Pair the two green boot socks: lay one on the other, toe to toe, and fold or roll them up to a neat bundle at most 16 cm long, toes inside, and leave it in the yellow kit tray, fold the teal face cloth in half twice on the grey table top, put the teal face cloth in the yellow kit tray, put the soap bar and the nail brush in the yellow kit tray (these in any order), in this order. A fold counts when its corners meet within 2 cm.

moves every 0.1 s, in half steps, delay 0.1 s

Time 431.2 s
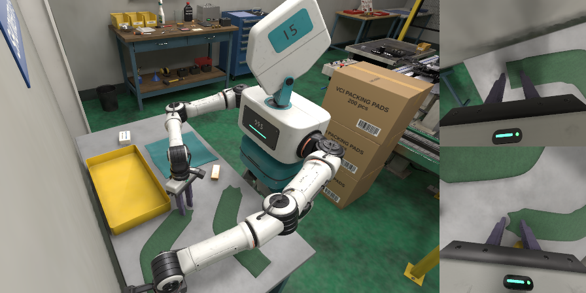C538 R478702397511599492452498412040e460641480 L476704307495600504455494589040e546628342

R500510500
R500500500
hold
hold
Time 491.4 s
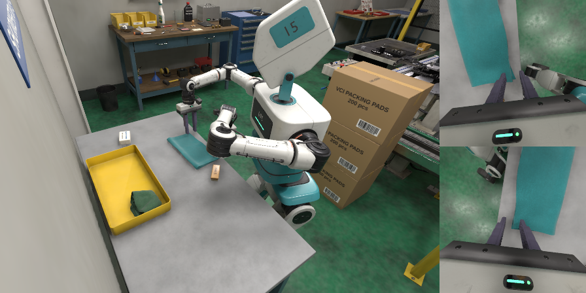C538 R470696526509599489420500440038e522632587 L504696481490599513579500561037e508617401

R501462499 L500462500
R500486500
R500500500
hold
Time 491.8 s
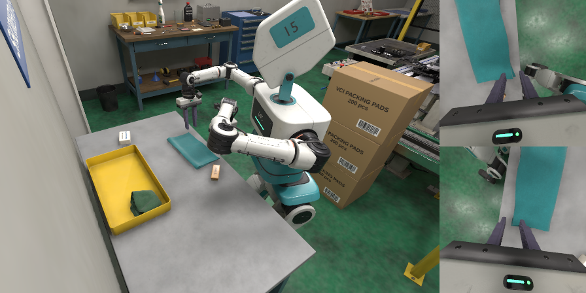C538 R470689526509599489420500440038e522630587 L504690481490599513579500561037e508613400

hold
L500500500
R496500499500508497506e497494500 L489492480
R492500497501522496500 L469476446499502499500
R487498493503532497500 L464470418
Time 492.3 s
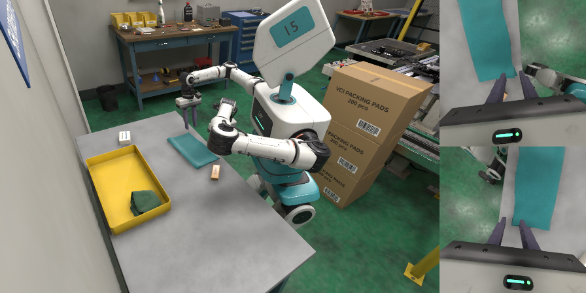C538 R470690526510599488417501444038e521630587 L503688478490599512579500561037e508613398

R489500494504536496500 L475474407499502499500
R489498494503536497500 L494480402499502499500
R489498494503536497500 L513486400499502499500
R489498494503536497500 L525490397499502499500
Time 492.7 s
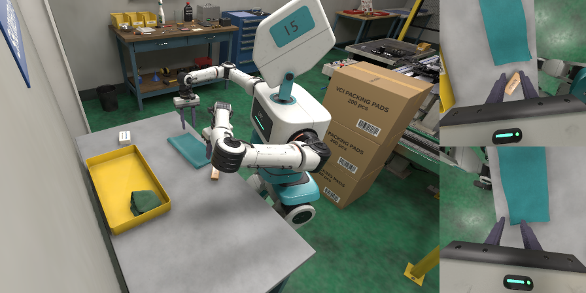C538 R467689525509599488405505468044e519630585 L499683457491599512580499560037e512611378

R487498496503536497500 L526492396499502499500e553496400
R487498496504536496500 L526494396499502499500e561498406
R489498494504536496500 L528494397497502497500e568504407
R489498494504536499500 L526492396497502497500e577510413
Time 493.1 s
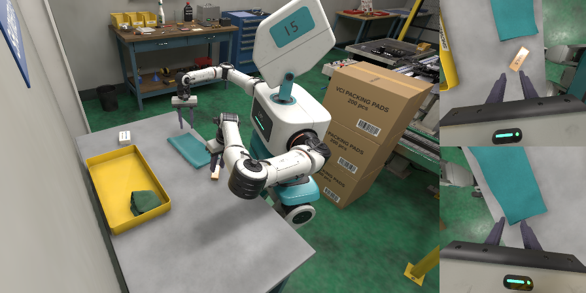C538 R463689524509599488400508495044e516630584 L504681434492599513581499558037e524611356

R489498494504536499500 L525492397497502497500e587510417
R489498494503536497500 L526494396
R489498494503534497500 L528496394497502497500
R487498493503534497500e486490491 L528494394
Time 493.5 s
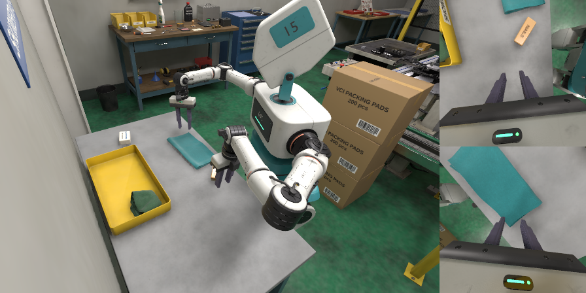C538 R461689523508599489403510523044e514631582 L510680411493599512582499557037e543614336

R487498493504536496500e489494491 L525494394497502497500
R487498496504536496500e490502493 L520496418
R490500496503536497500e487498490 L509498460
R487500496503536497500
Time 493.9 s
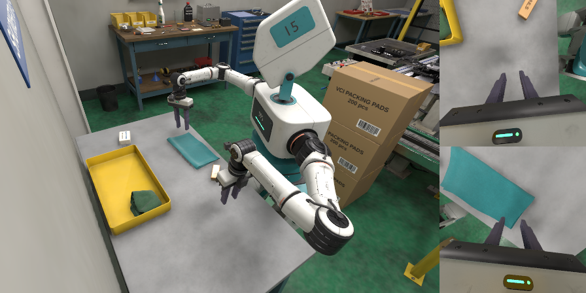C538 R458688522508599490413512548044e511630580 L515679392494599512583498556037e567619326

R487498496503536497500
R489498494503536497500
R489498494503534497500 L500500500
R490500496503526497500
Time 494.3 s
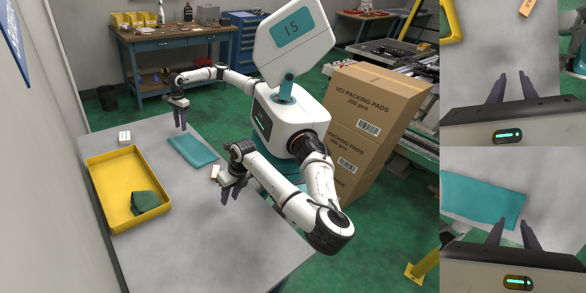C538 R455688522507599490430512571044e509630578 L515679392495599511583498556037e568619325

R494500497501512499500
hold
hold
R500528500500500500500
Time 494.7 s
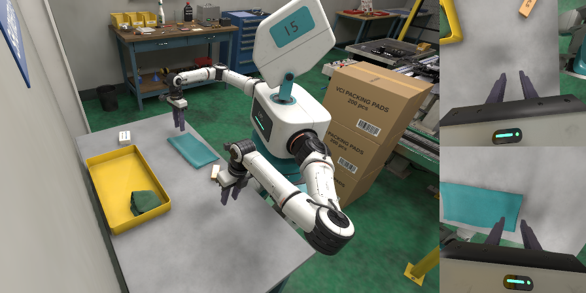C538 R454688521507599490437512577044e507630577 L515679392495599511583498556037e568619326

R497558500
R497564500
R499552499
R500536500
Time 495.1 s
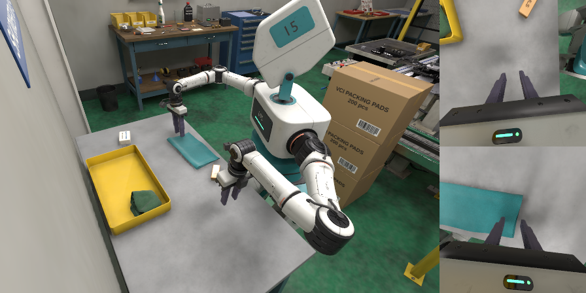C538 R454699521508599490437513577044e507633576 L515679392495599511583498556037e568619326

R500524500
R501512499
R504504496500500500489
R506504494
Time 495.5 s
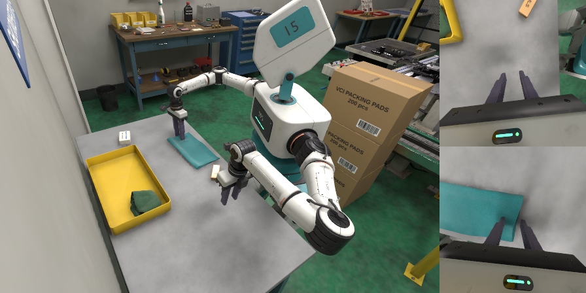C538 R454703521507599490437513577044e507634576 L515679392495599511583498556037e568619326

R509502492499500499478
R509502492496500496500
R507502493494500494473
R507504493492500494500
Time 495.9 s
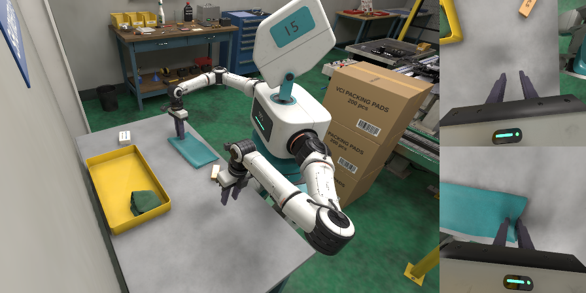C538 R455703519509599487437516576013e507634576 L515679392495599511583498556037e568619326

R507504493489500491494
R507504493490500490494
R506504494493500493495
R504504496496500496495
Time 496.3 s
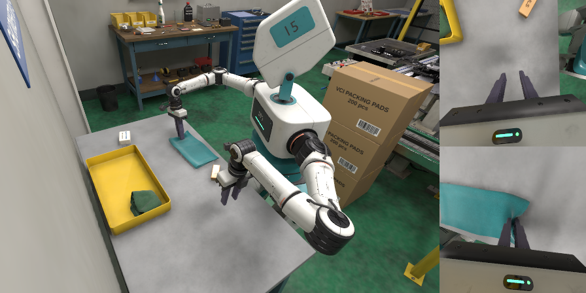C538 R456703518515597481438524575008e508635576 L515679392495599511583498556037e568619326

R504500496
R513482485503500503500
R523458472508500506500
R531442461513502510500
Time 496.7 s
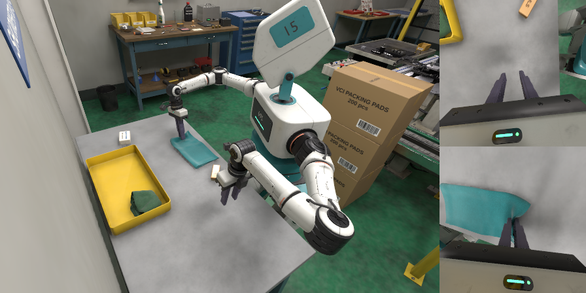C538 R458700516514597481438524575008e508635577 L515679392495599511583498556037e568619326

R536438454514502511500
R537440452517502511500e475472477 Le499500501
R536440451517502511500
R540446449517502511500
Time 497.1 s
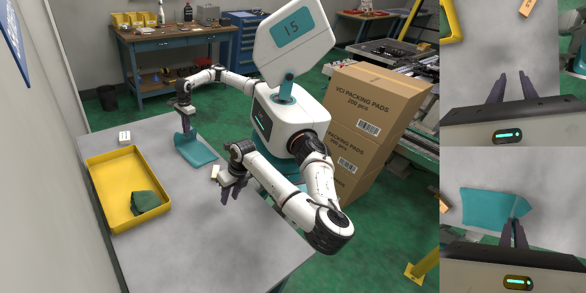C538 R466687506505600492438509578008e504630574 L515679392495599511583498556037e568619326

R543458449518502513500
R544482445521502516500
R546506444524504516500e447476420
R543526447521504516500e454462416
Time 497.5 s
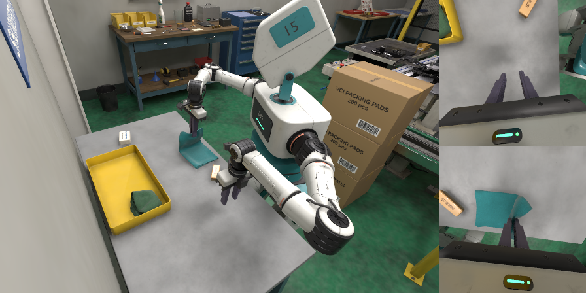C538 R476679494493599507440490579007e495625563 L515679392495599511583498556037e568619326

R539542451520502514500e460462413
R536550456518502513500e464478404
R531550461515502513500e472480404
R519532476508502509500e486486438
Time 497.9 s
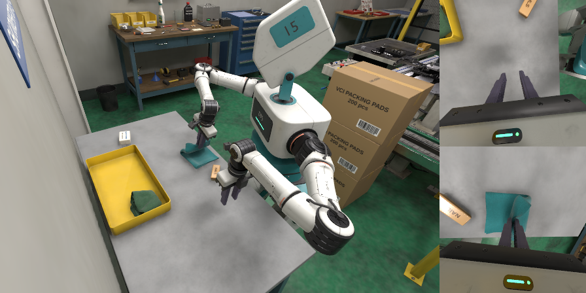C538 R484689483483596523443471577007e485618542 L515679392495599511583498556037e568619326

hold
R501500501
hold
hold
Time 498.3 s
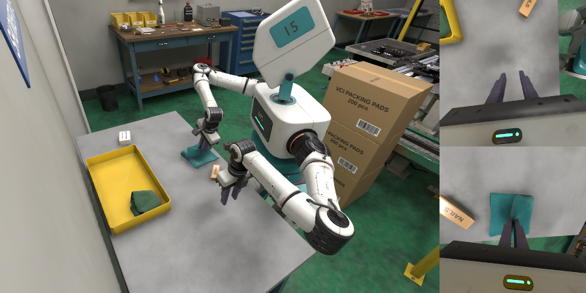C538 R486691481480595525445468577007e484616534 L515679392495599511583498556037e568619326

hold
R513494487500502500500
R526490475500506500500
R526508472
R519530476
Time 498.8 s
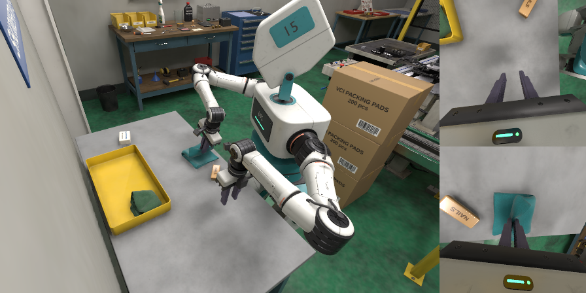C538 R489690479481595526446468578007e483616531 L515679392495599511583498556037e568619326

R513540485
R509536489
R504522493
R501508499
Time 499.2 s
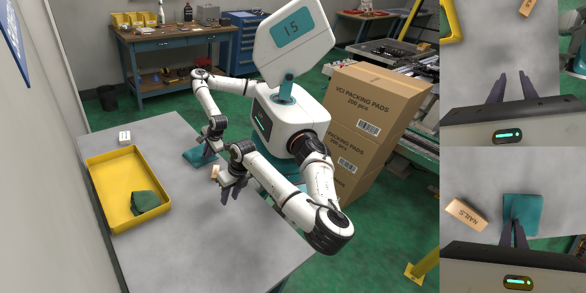C538 R492697475481595526447468578007e482620525 L515679392495599511583498556037e568619326

hold
hold
R491474508
R484446518
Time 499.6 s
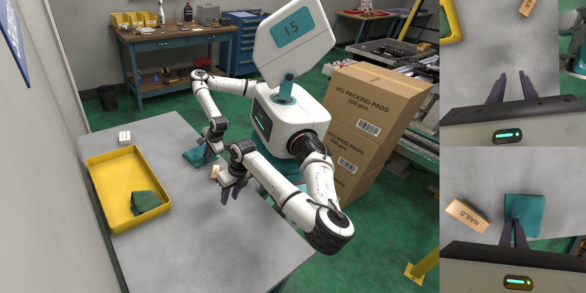C538 R492698474481595526447468578007e482621525 L515679392495599511583498556037e568619326

R480432528e512452541
R476434535e520436545
R470440538e522444551
R467450541
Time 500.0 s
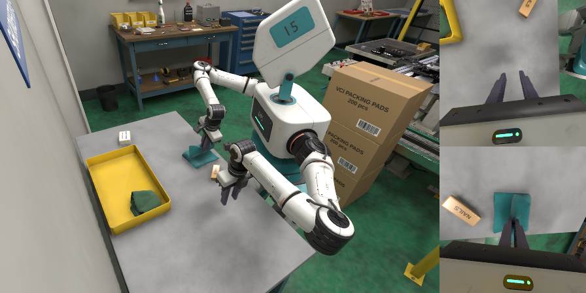C538 R488685480481595525447469578007e485611533 L515679392495599511583498556037e568619326

R469472539
R474498534
R493524513
R513540487
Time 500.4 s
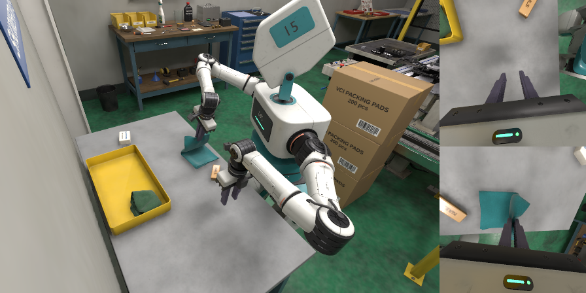C538 R481679488481595525447469578007e488607544 L515679392495599511583498556037e568619326

R528544469
R534544461
R533544462
R529542466
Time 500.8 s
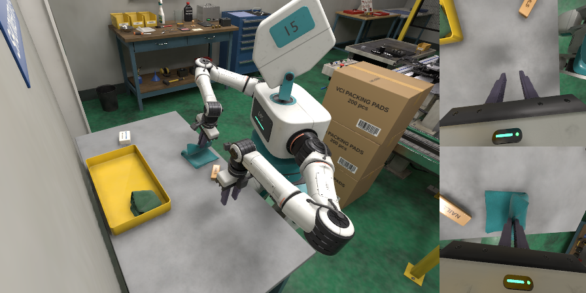C538 R486688483481595526447468578007e485612536 L515679392495599511583498556037e568619326

R521538473
R513530482
R507518490
hold
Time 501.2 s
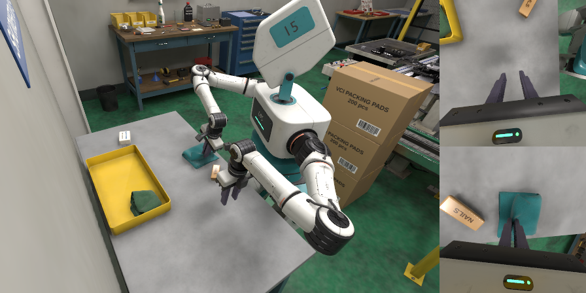C538 R491696477481595526447468578007e483616527 L515679392495599511583498556037e568619326

hold
hold
R500500500500500500540
R500500500500500500540
R500500500500500500540
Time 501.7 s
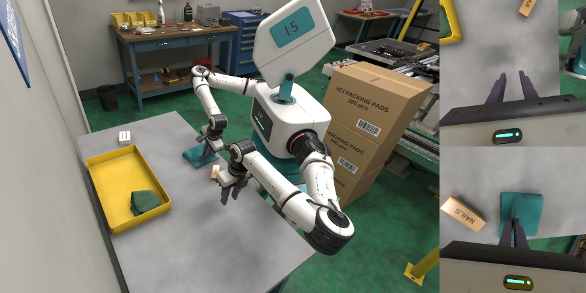C538 R491697477481595526447468578007e482617527 L515679392495599511583498556037e568619326

R500500500500500500540
R500500500500500500520
hold
hold
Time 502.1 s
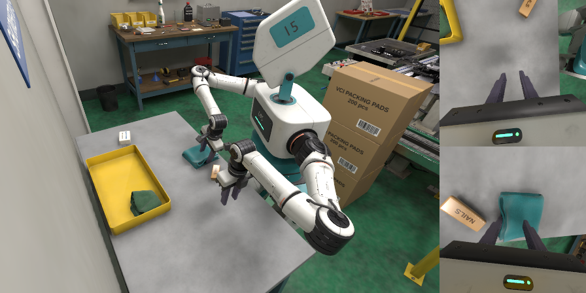C538 R491697477481595526447468578058e482617527 L515679392495599511583498556037e568619326

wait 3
R507496490
R514488483
R511466486
R503450497499500499496
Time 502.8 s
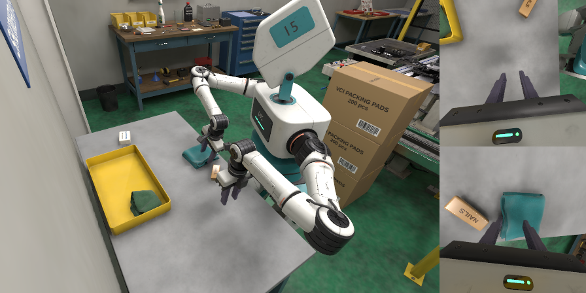C538 R493696475481595526447468578058e482616525 L515679392495599511583498556037e568619326

R484460515489498491500
R470482532477496483500
R463494542472496477506
R460498545472494477500
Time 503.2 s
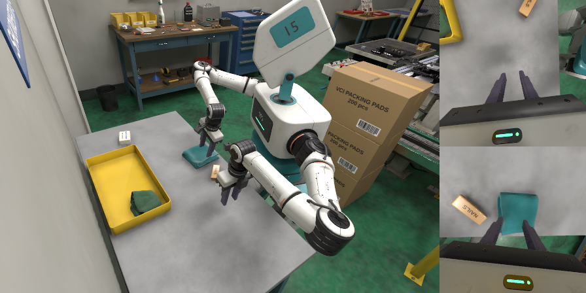C538 R490688478487598517444479580054e485614537 L515679392495599511583498556037e568619325

R457498545470494479500
R459498546470494479500
R457498548470494479500
R460496545472494480500
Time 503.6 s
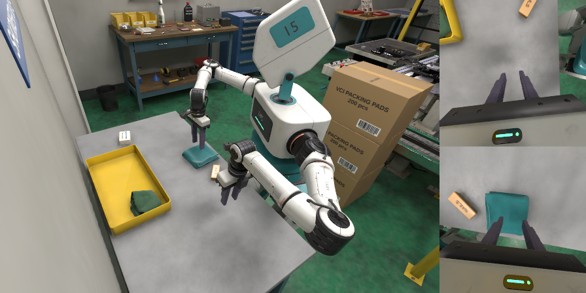C538 R481688488504600494439507579054e496621564 L515679392495599511583498556037e568619325

R477496528483496489500
R491498508
hold
hold
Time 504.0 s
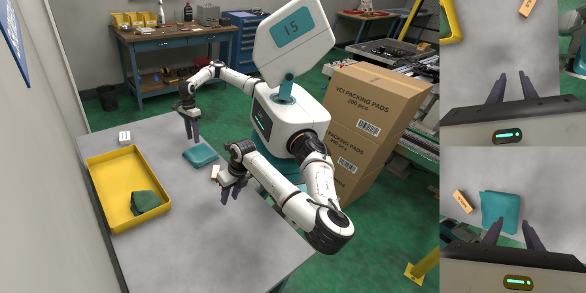C538 R475687494514597481438524575054e503624572 L515679392495599511583498556037e568619326

hold
hold
R501530499501496499500e496502496
R503556497501494499500
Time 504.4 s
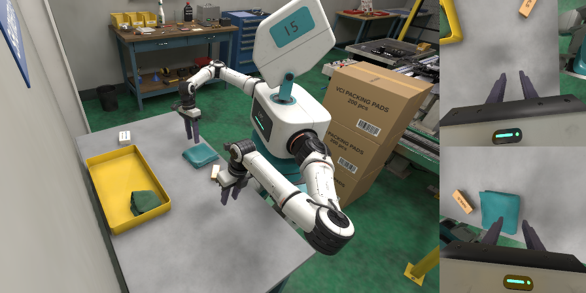C538 R475688494514597481438523575054e503624572 L515679392495599511583498556037e568619326

R503560497500494500500
R501550499500494500500
R501536499
R500524497
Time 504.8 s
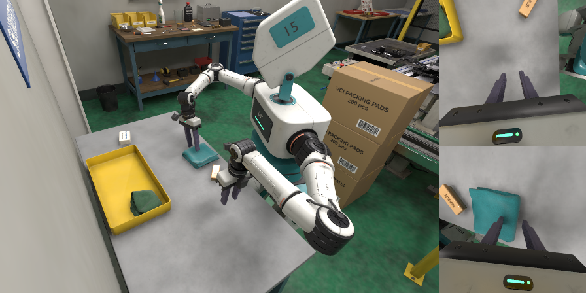C538 R476700494516597483435523572054e501627571 L515679392495599511583498556037e568619326

R503512494
R509504492500500500482
R513504487
R514502486500500500464
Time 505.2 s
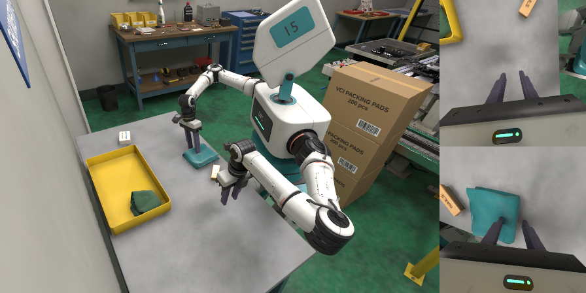C538 R476702492515597483435523572054e501628570 L515679392495599511583498556037e568619326

R516502485
R513502487500500500490
R510504490500500500490
R507504493500500500490
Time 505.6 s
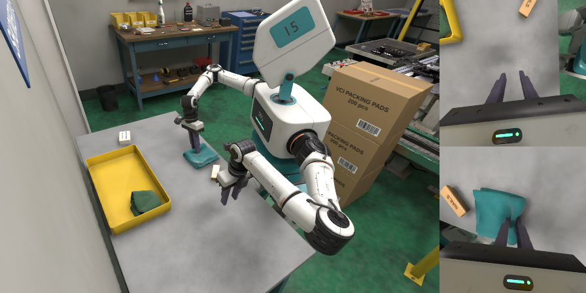C538 R479702489515597482435523572019e500628569 L515679392495599511583498556037e568619326

R504504496500500500490
R504500496
R509482492503500500494
R514458486504500501494
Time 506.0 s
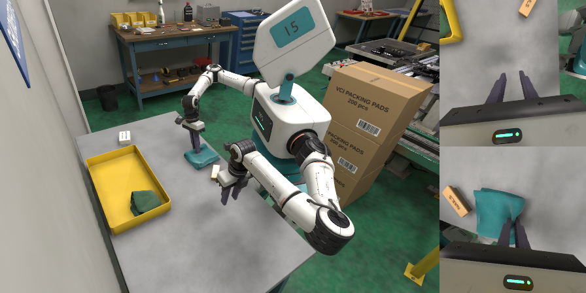C538 R480700488515597483435523572011e499628568 L515679392495599511583498556037e568619326

R519440482506500506495
R520432477508500509500e483458474
R520438477515500513500
R519448479520500517500
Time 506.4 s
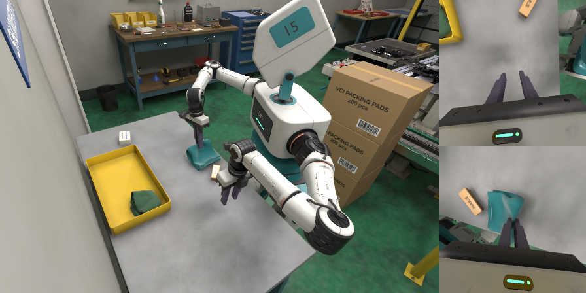C538 R484687484509599488434515573009e497622565 L515678392495599511583498556037e568619326

R519454479523500520500
R516456479525500523500
R503454475527500521500
R485448470525500520500
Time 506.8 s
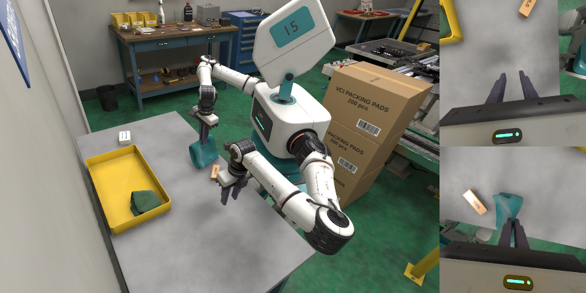C538 R488677479493600506433491574009e490612551 L515679392495599511583498556037e568619326

R462442467521500519500e492444415
R445440464521500519500e508428419
R435438463521500519500e519420417
R439440464520498520500e529422421
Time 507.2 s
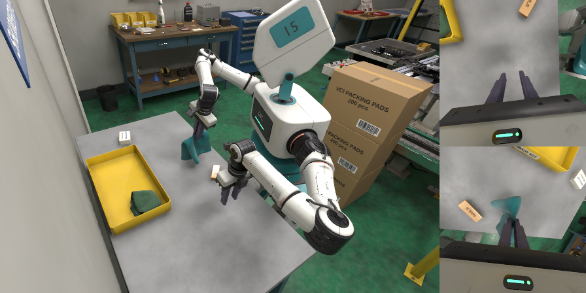C538 R479664471480595523436470571009e488598532 L515679392495599511583498556037e568619326

R462460479513498513500e523448452
hold
hold
R499502501500500503500
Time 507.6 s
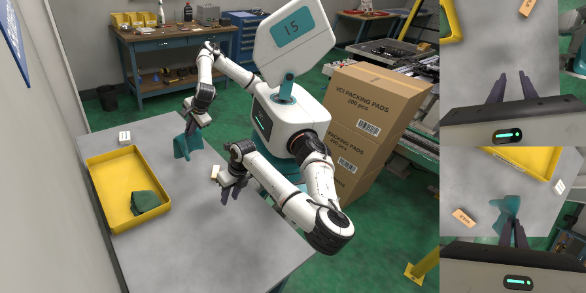C538 R472657467474592529438460568009e492587521 L515679392495599511583498556037e568619326

hold
hold
hold
hold
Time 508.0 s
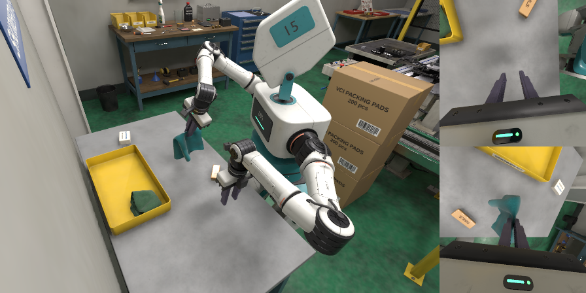C538 R472657467473592529438460568009e492587521 L515679392495599511583498556037e568619326

hold
B502500508
B506500523
B511500540
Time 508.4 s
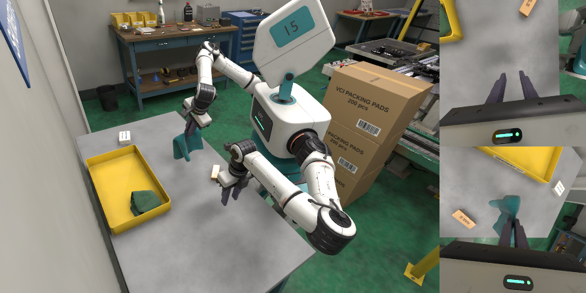C538 R471657465472592528437460567009e492587520 L516678391494599511582498558037e568619325

R500500497 L500502497 B515501553
R500500497 B517501561
L501500499 B517501561
B515501553
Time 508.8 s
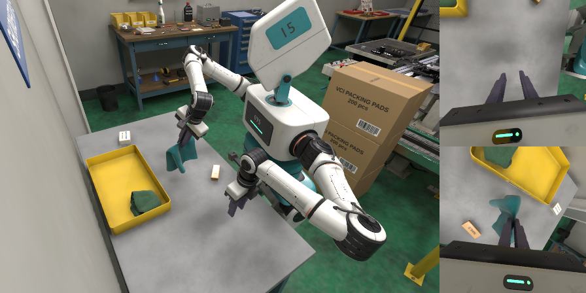C538 R466657444468592524427460556009e478587504 L522679379493599510571498570037e584619323

B511500540
R500500503500498500500 B506500524
L500500503
hold
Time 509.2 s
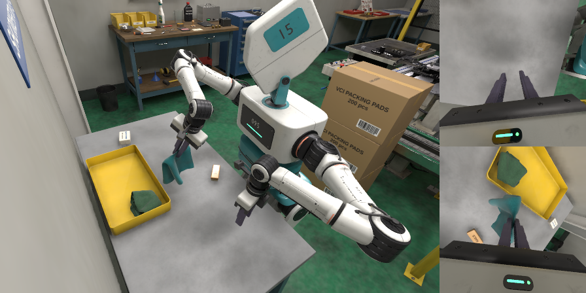C538 R465657431465592520422460547009e469587489 L527679371492599509563498577037e597619323

L499500501
hold
hold
hold
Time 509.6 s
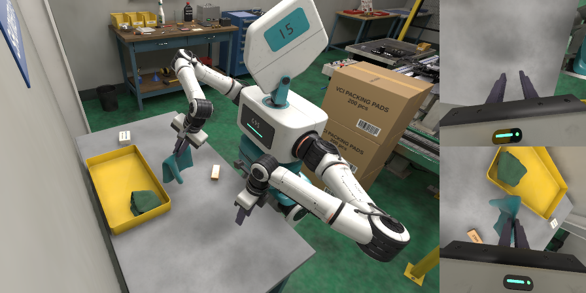C538 R465657432465592520422460548009e469587489 L527679372492599509564498577037e596619323

hold
hold
hold
hold
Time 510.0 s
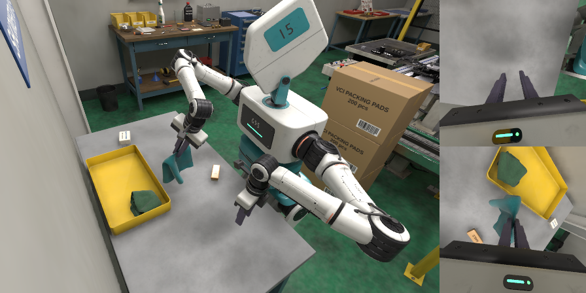C538 R465657432465592520422460548009e469587489 L527679372492599509564498577037e596619323

hold
hold
R459492484500510500500
R420486470499522501500
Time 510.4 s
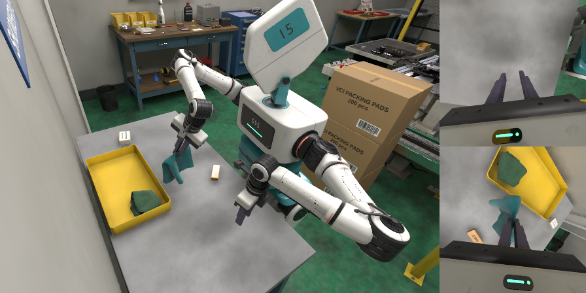C538 R464657431466592520422460548009e469587489 L527679372492599509564498577037e596619323

R403488464499526501500
R401492463499526504500
R403498464499528504500
R401504465499528504500
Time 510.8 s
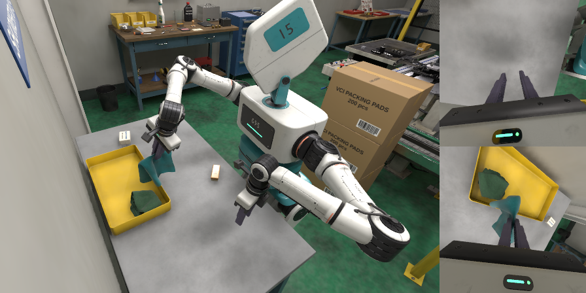C538 R443655424470592526434460564009e469591482 L527679372492599509564498577037e596619323

R407514468496526504500
R414522475496524504500
R431534492497516503500
R446548511496506501500
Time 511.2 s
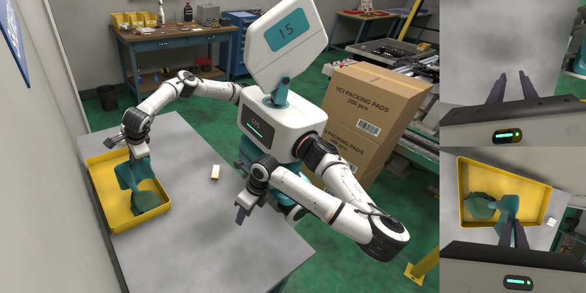C538 R424658418475592530447461576009e472601467 L527679372492599509564498577037e596619323

R456554527493500501500
R463554537493500499500
R466548542490500496500
R466540545487500493500
